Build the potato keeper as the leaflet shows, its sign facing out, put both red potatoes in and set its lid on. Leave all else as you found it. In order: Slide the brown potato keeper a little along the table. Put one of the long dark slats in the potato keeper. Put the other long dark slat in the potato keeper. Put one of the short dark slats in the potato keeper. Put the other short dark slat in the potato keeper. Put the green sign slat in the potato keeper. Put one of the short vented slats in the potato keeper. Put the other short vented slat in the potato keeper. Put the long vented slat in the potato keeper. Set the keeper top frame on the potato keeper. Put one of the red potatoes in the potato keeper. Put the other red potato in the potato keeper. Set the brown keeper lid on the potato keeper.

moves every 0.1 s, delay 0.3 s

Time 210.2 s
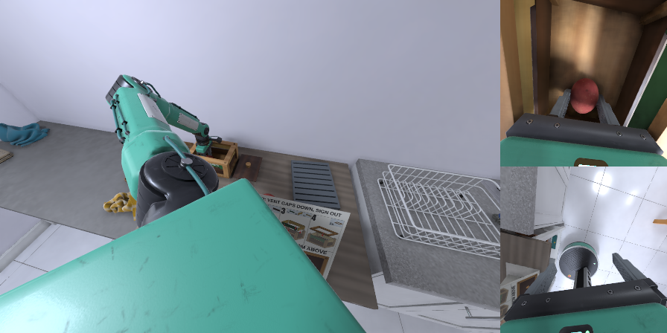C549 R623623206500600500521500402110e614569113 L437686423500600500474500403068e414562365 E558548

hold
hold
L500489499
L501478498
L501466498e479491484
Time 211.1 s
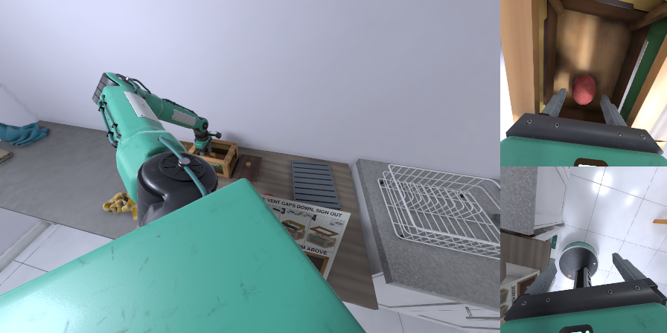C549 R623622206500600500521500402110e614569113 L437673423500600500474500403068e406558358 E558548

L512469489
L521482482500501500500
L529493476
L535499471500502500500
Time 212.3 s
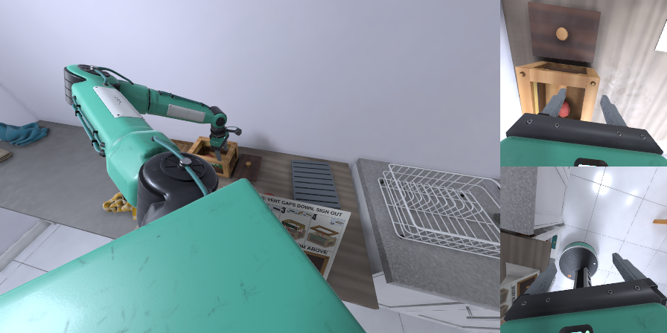C549 R623621206500600500521500402110e614569113 L469655397499600500470500405068e402552354 E558548

L536501470500502500500
L536501470
L537502470500501500500
L536502470500502500500
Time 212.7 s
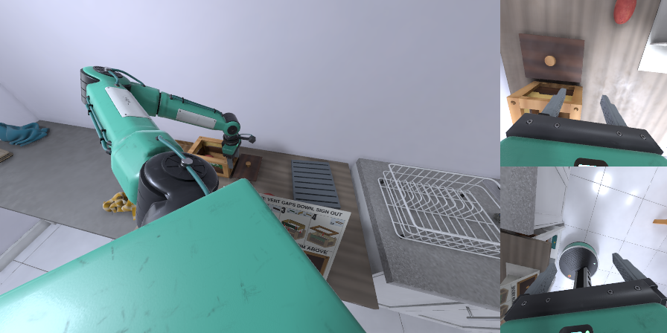C549 R623622206500600500521500402110e614569113 L484655385500600501468501405068e407555359 E558548

L535503470
L534502471500501500500
L534503471500501499500
L531508474499502499500e532514517
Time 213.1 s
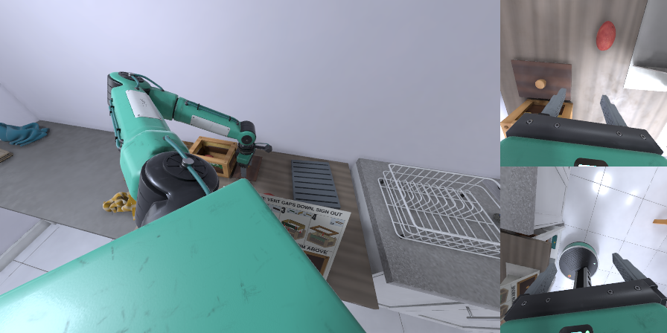C549 R623622206500600500521500402110e614569113 L500657372499600501466501406068e416561366 E558548

L527515478
L523523482
L519531484500500500500
L516530488
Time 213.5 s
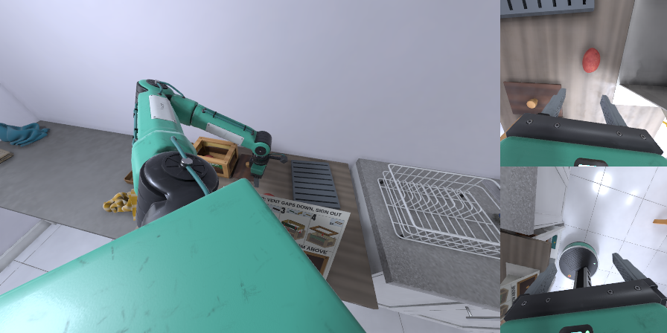C549 R623623206500600500521500402110e614569113 L514662362500600500464500407068e429569373 E558548

L512528491
L508522493e519511505
L505514495
L503506497
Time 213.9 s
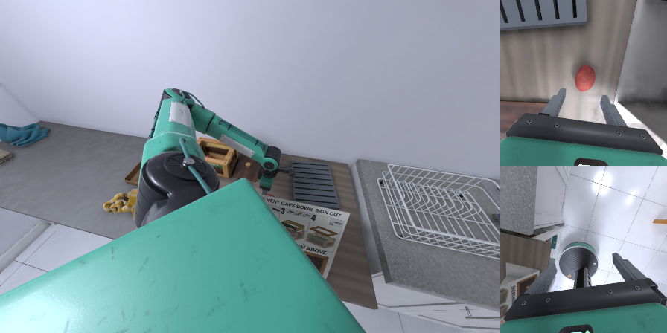C549 R623623206500600500521500402110e614569113 L521675356500600500464500407068e440577376 E558548

hold
hold
hold
hold
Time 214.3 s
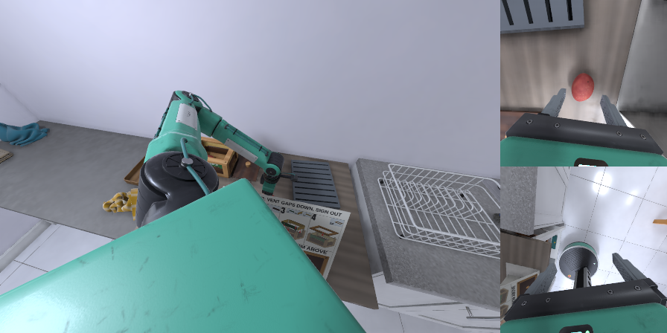C549 R623622206500600500521500402110e614569113 L523678355500600500464500407068e444578377 E558548

L499499500
L498500500
hold
hold
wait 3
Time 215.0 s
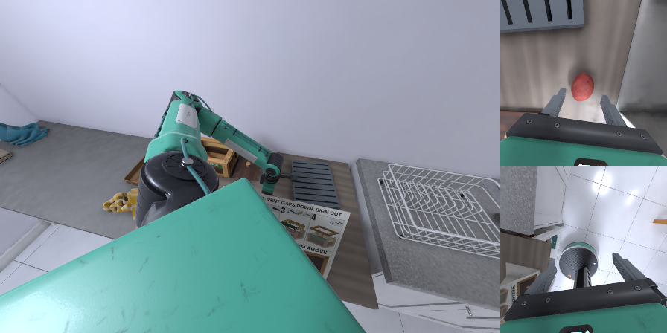C549 R623622206500600500521500402110e614569113 L522678355500600500464500407068e444578377 E558548

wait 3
L499503500
L499507500
L499512500
L500515500
L501516501
L500515501
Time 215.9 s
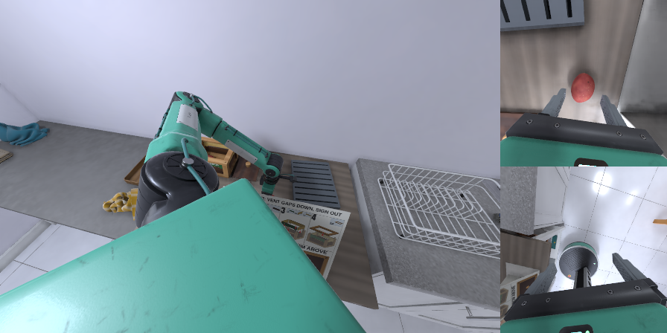C549 R623622206500600500521500402110e614569113 L522681355500600500464500407068e445579377 E558548

L500512500
L499507500
L499503500
hold
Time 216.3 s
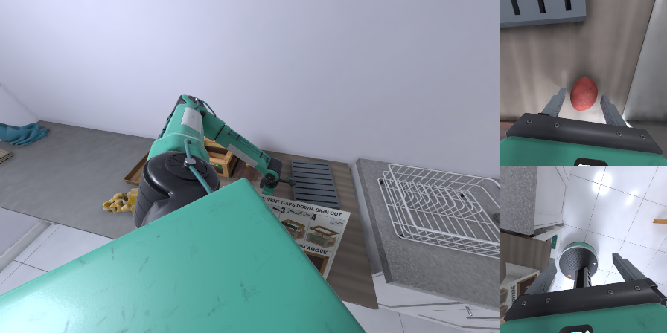C549 R623622206500600500521500402110e614569113 L523688356500600500464500407068e447582377 E558548

hold
hold
L499499500500500500495
hold
L499499500500500500495
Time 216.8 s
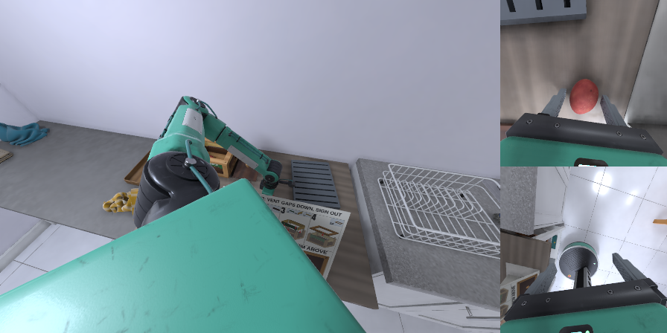C549 R623622206500600500521500402110e614569113 L523689356500600500464500407068e448583377 E558548

hold
L499499499500500500495
hold
L500499499500500500495
